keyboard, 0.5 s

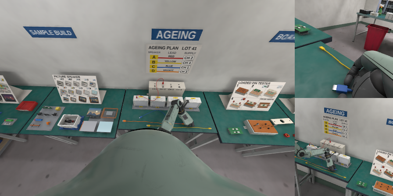R 403 898 368, 43 89 16, 37 -1 -93, 12, tips 23 35 128, 23 79 130, 8 53 89, -13 48 80. Base. Camera 1676, 0 81 58, 100 0 0

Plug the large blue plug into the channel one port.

> x7 thumb 0 5 1 index 1 -8 0
